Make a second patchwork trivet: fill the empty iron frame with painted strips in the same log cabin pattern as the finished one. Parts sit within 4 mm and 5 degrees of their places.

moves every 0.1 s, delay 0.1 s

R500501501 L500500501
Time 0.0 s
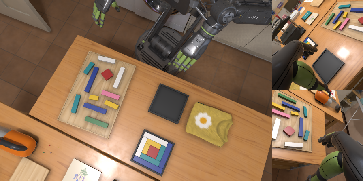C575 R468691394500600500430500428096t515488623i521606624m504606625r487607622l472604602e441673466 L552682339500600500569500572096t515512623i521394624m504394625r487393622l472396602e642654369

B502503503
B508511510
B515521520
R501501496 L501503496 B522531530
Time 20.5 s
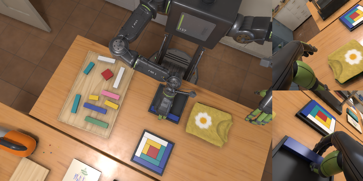C575 R536748287499600490459491409021t515529624i524565626m506565625r490543556l478542550e480695355 L615682285500600500541500591096t515512623i521394624m504394625r487393622l472396602e690654343

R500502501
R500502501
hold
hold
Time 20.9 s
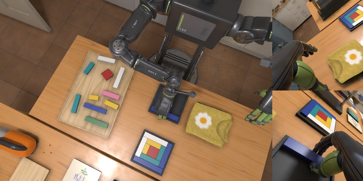C575 R536748288499600490459491409021t515529624i524565626m506565625r490543556l478542550e480696355 L615682285500600500541500591096t515512623i521394624m504394625r487393622l472396602e690654343

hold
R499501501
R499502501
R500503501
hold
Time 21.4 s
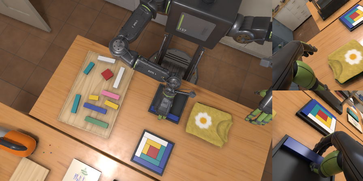C575 R536749288499600490459491409021t515529624i524565626m506565625r490543556l478542550e480696355 L615682285500600500541500591096t515512623i521394624m504394625r487393622l472396602e690654343

R500502501
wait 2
Rt500505499i500497499m500497499
Rt500501500i500501500m500499500
Rt500498500i500502500m500502500
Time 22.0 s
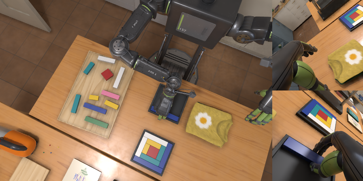C575 R536749287499600490459491409022t515528625i524565626m506565625r490543556l478542550e480696355 L615682285500600500541500591096t515512623i521394624m504394625r487393622l472396602e690654343

Rt500496500i500504500m500505500
Rt500495500i500506500m500507501r500499502l500499501
Ri500506500m500507501r500497503l501498505
Rr500499505l500499504
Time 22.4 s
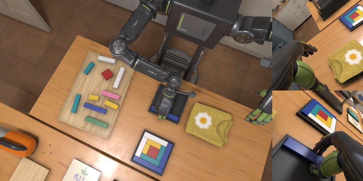C575 R536749288499600490459491409031t515524625i524570626m506569625r490542557l478541551e480696355 L615682285500600500541500591096t515512623i521394624m504394625r487393622l472396602e690654343

Ri500500499m500505501r500499503l501498504
R499501500i500499500m500501501r500500502l500499504
Ri500499500m500498500r500500502l501499504
Rr500500502
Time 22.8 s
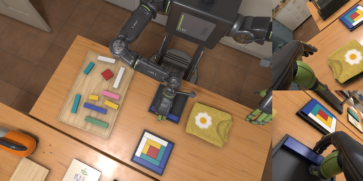C575 R536749287499600490459491409035t515522625i524571625m506573626r490541562l478539558e480696355 L615682285500600500541500591096t515512623i521394624m504394625r487393622l472396602e690654343

Rm500498499r500500502
Rr500500502l500500501
R500500500r500500502
R499499499r500500502
R498499498
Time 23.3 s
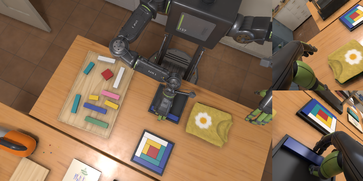C575 R536749287499600490459491409034t515522625i524571625m506571625r490541565l479539559e480696354 L615682285500600500541500591096t515512623i521394624m504394625r487393622l472396602e690654343

R498500498r500499501
R499500499
R499500500
hold
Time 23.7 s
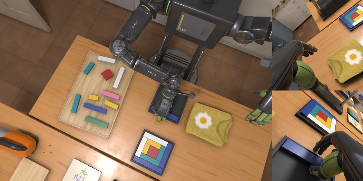C575 R535749286499600490459491409034t515522625i524571625m506571625r490540566l479539559e480696354 L615682285500600500541500591096t515512623i521394624m504394625r487393622l472396602e690654343

hold
Rt500501499
hold
hold
R500499501
